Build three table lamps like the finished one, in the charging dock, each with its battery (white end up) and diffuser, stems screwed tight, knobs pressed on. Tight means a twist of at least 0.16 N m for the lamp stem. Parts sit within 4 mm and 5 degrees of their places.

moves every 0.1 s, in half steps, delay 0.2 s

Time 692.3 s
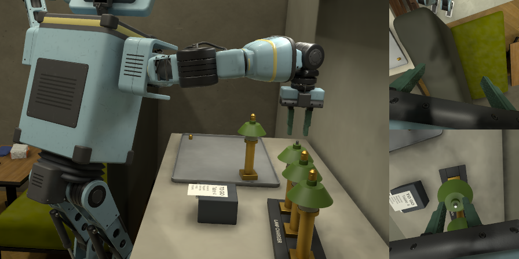C516 R577573518500600500600500496033e507526490 L407540698500600500416500554110e333475678

R507496594500474500500e545508526
R509496599500472500503
R512498598500472500500
R512498598502474501500
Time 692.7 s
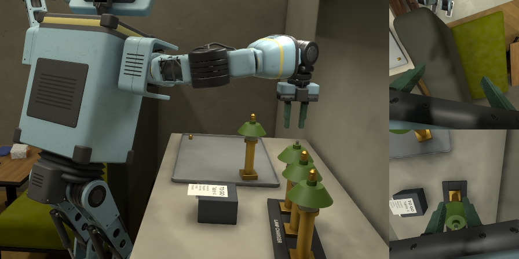C516 R579572537500600499599500514033e516527496 L407540698500600500416500554110e333476678

R511496600502474501495
R509496599500472500500e562522551
R508496601500472500500
R508496601500472500500
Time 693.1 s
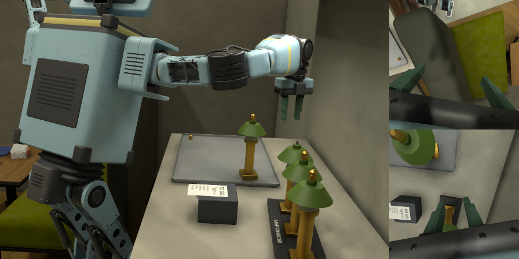C516 R581572558500600500594500534031e529529506 L407540698500600500416500554110e333475678

R509502599500472500500
R511500595500474500500
R510498584500478500500
R507498576502480501500
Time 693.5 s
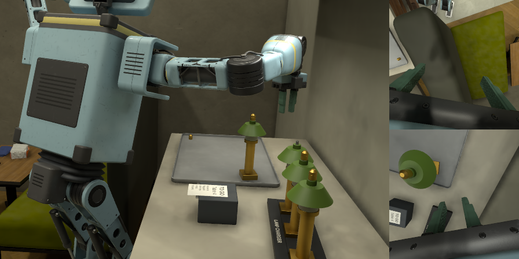C516 R583571580500600500585500553031e542534520 L407540698500600500416500554110e333475678

R504498562501482498500
R503496550501486498500
R504498535500490500500
R503502526500492500500
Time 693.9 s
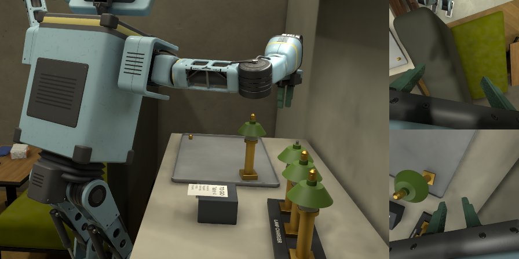C516 R584571595500600500576500565031e548537532 L407540698500600500416500554110e333475678

R502502514
R500500504
hold
hold
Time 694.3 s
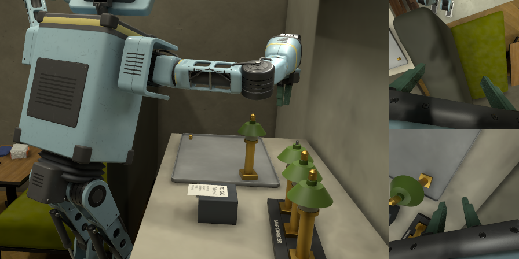C516 R585571600500600500573500568031e549538535 L407540698500600500416500554110e333475678

hold
R498502504
R495508515501496503500
R488514534503492503500
